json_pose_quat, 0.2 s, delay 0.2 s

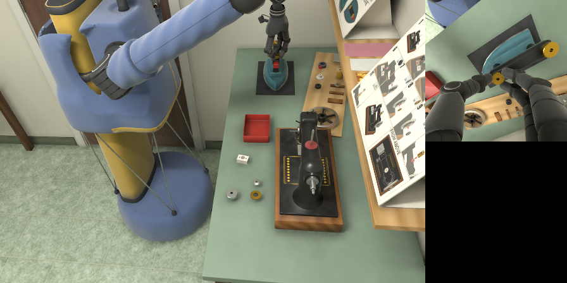R 602 179 934, 0 0 -100, 50 87 0, 15, tips 0 -19 175, 15 20 177, -15 18 177. Base. Camera 702 -1211 1801, -21 68 -70, 97 21 -9
{"arm": {"position": [0.602, 0.179, 0.934], "rotation": [0.001, -0.259, -0.966, 0.001], "gripper": 0.015, "thumb": [0.000, -0.019, 0.175], "index": [0.015, 0.020, 0.177], "middle": [-0.015, 0.018, 0.177]}, "base": [0.000, 0.000, 0.000]}

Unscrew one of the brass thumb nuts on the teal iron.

{"arm": {"position": [0.604, 0.179, 0.935], "rotation": [0.001, 0.131, -0.991, 0.000], "gripper": 0.000, "thumb": [0.000, 0.004, 0.165], "index": [0.015, -0.001, 0.169], "middle": [-0.015, 0.000, 0.170]}}
